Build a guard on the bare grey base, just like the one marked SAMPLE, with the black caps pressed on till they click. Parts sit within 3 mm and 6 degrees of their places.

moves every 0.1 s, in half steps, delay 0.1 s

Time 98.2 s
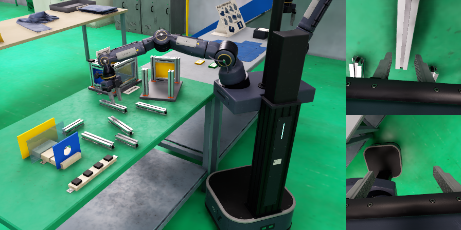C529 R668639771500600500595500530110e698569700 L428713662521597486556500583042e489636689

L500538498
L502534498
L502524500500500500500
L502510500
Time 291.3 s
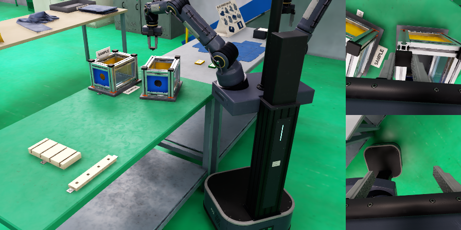C529 R665639767500600500595500531110e696569696 L472668753500600500598500482029e509590686

hold
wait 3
L504498500
hold
hold
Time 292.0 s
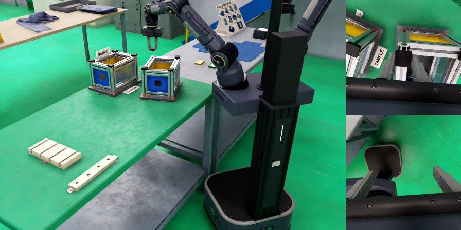C529 R665639767500600500595500531110e696569696 L472669753500600500598500482029e509590686

hold
L502518500
L502536500
L500540500
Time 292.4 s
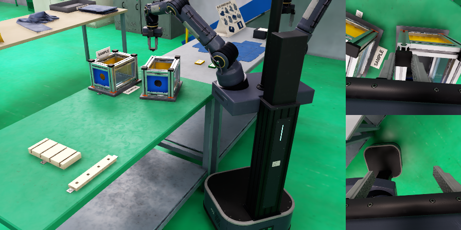C529 R665639767500600500595500531110e696569696 L472670753500600500598500482029e509591687

L500532498
L502524498
L502522498
L502520498
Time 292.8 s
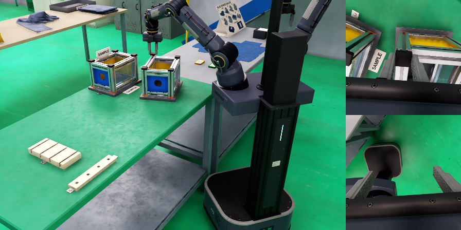C529 R665639767500600500595500531110e696569696 L472677754500600500598500482029e507593688

L502518498
hold
L500514500
hold
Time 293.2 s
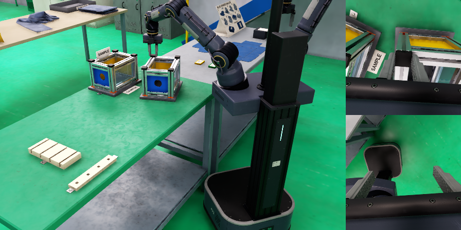C529 R665639767500600500595500531110e696569696 L472679753500600500598500482029e507594689

hold
L502506498
L502502498502500500515
L500500498
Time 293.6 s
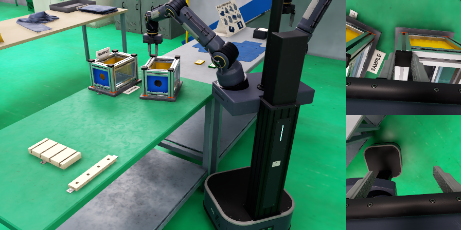C529 R665639767500600500595500531110e696569696 L472679753500600500598500482029e507594689

hold
hold
hold
hold
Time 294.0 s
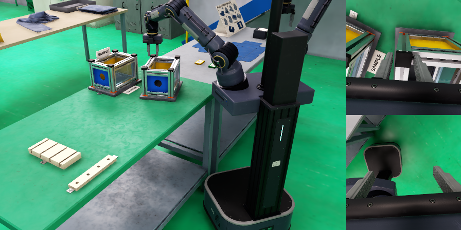C529 R665639767500600500595500531110e696569696 L472679754500600500598500482044e507594688

hold
hold
L502480498
L506462495
L523446484
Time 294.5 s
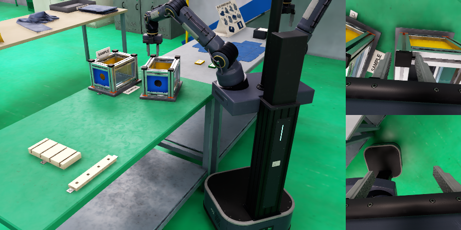C529 R665639767500600500595500531110e696569696 L472678753500600500598500482044e507593688

L541444468
L558448453
L570458446
L577464441
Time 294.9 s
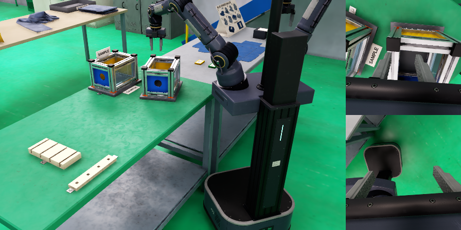C529 R665639767500600500595500531110e696569696 L481667746499600501598501482044e516582678

L575470441
L571476442
L564482448
L551494459
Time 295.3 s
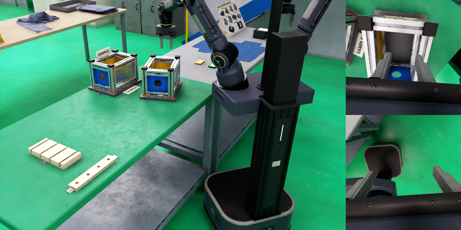C529 R665639767500600500595500531110e696569696 L494662736499600501598501482044e524575669

L532506475
L515508487
hold
hold
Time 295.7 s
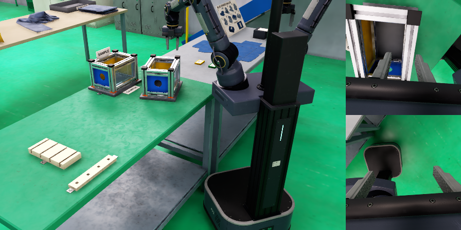C529 R665639767500600500595500531110e696569696 L502662731500600501598501482044e530572664

hold
L502498498
hold
hold
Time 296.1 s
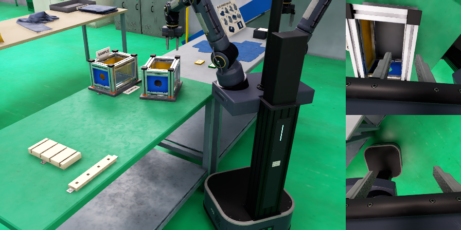C529 R665639767500600500595500531110e696569696 L502662730500600501598500482044e530572664

hold
hold
hold
hold
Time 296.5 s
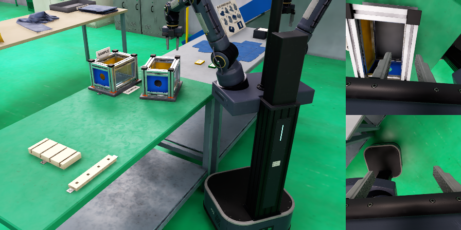C529 R665639767500600500595500531110e696569696 L502662730500600500598500482044e530572664

done
